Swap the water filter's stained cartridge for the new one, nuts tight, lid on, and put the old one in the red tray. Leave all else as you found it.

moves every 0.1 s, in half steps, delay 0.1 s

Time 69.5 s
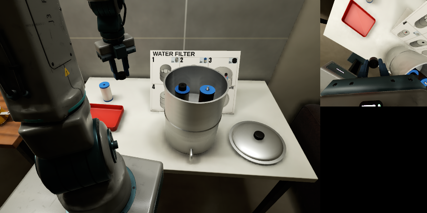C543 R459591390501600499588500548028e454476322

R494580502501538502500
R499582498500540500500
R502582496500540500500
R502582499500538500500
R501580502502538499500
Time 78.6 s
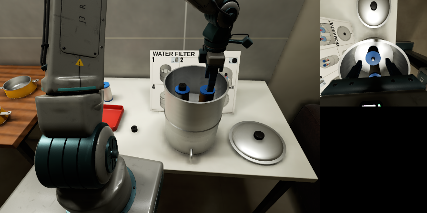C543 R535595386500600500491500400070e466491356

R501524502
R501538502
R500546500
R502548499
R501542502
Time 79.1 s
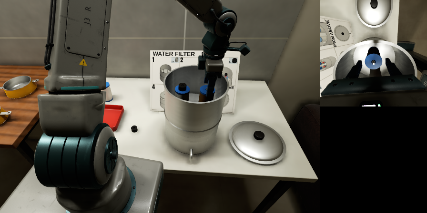C543 R536604387500600500491500400070e469495360

R500532500
R500522500
R500512500
hold
hold
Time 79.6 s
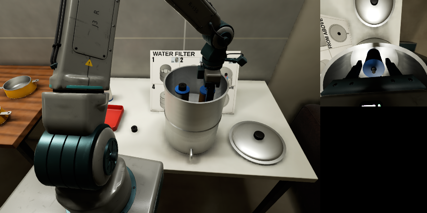C543 R536610387500600500491500400070e471498362

hold
R500500500500500500495
hold
R500500500500500500495
R500500500500500500495
R500500500500500500495
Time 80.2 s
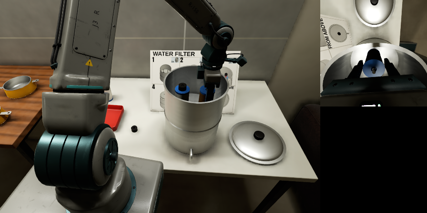C543 R536610387500600500491500400059e471498362

R500500500500500500495
R500500500500500500495
R500500500500500500495
hold
R500500500500500500495
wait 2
R500492500
R500486500
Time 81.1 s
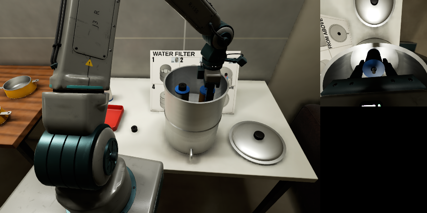C543 R536610387500600500491500400054e471497362

R500478500
R500472500
R500460500
R500454500
R499454498
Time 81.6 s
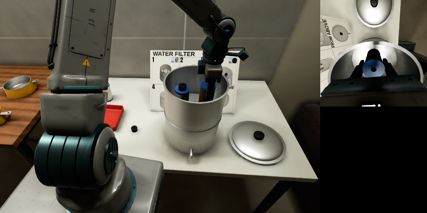C543 R536603387500600500491500400054e468494358

R498454501
R498454501
R500454500e485488486
R498460501
R499464503
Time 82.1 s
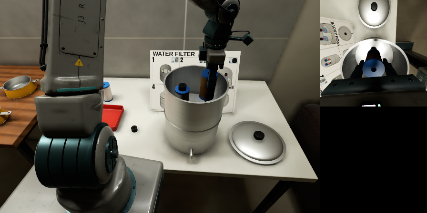C543 R535591387500600500491500400054e465490354

R498470501
R498474501
R498480501
R500484500
hold
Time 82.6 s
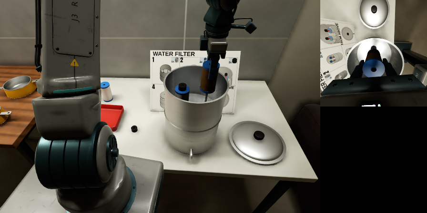C543 R535584387500600500491500400054e464488351

hold
hold
R499486503
R498470501
R500448500
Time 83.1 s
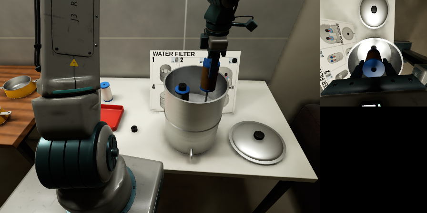C543 R535582388500600500491500400054e464487350

R496434498
R473430504
R448434509
R424460516
R410486521
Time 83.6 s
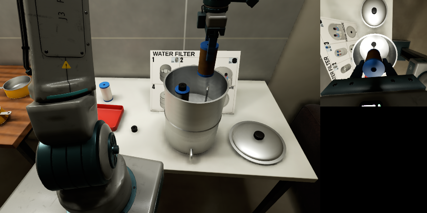C543 R528565389500600500491500400054e458481338

R404502522500500500500e463484460
R404502522
R401500522
R402500523
R402500523
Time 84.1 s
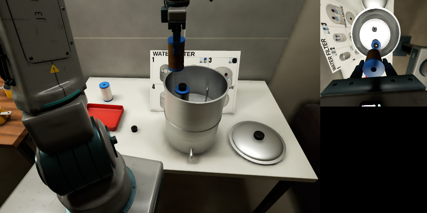C543 R502566394500600500491500400054e450478328

R402498523
R402498523
R402500523
R402502523
R402502523
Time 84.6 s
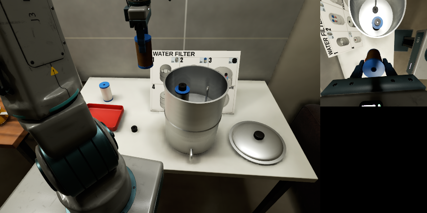C543 R476566401500600500491500400054e447477323

R403502525e466508507
R402502526
R399502523
R402502519
R404502520
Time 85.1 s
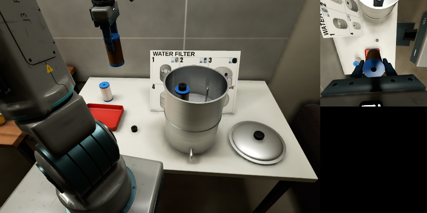C543 R449567407500600500491500400054e437479325

R404502522
R405504521
R410510521
R425536518e448524523
R445566516
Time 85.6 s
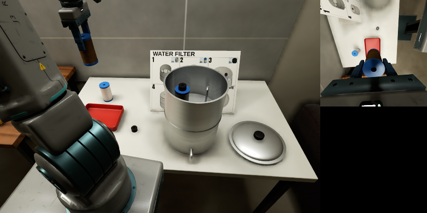C543 R424569412500600500491500400054e425484329

R472588509
R495596503
R504598499
R504598499
R500598500
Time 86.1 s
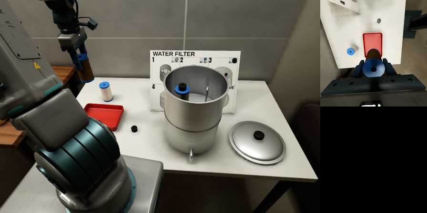C543 R419594414500600500491500400054e416492339

R500596500
R502596499
R502598499e476546546
R502600499
R499598498
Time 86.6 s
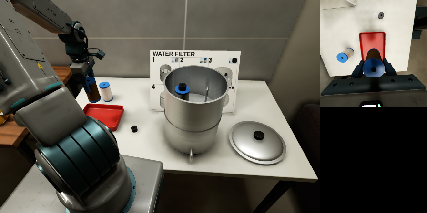C543 R419621414500600500491500400054e410503351

R497588499
R497576499
R500560500
R501548502
R501536502
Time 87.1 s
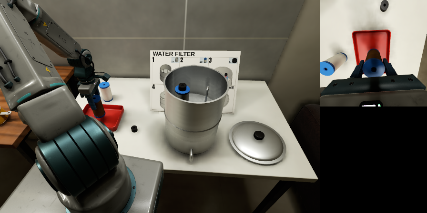C543 R418642414500600500491500400054e408514362

R501526502
R501512502
hold
hold
R502506499
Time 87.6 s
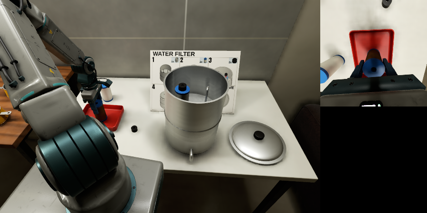C543 R418647414500600500491500400054e408517364

R502512499
hold
R500500500
hold
hold
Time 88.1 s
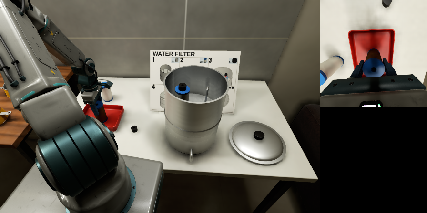C543 R419649414500600500491500400054e408518365

R500502500
R500504500
R500504500
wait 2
R500504500500500500521
hold
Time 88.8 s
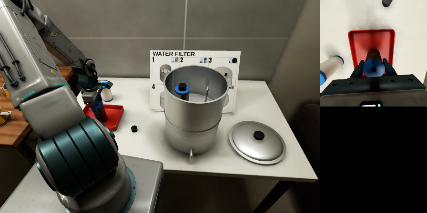C543 R419649414500600500491500400054e408518365

hold
hold
R502500499
hold
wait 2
R500490500
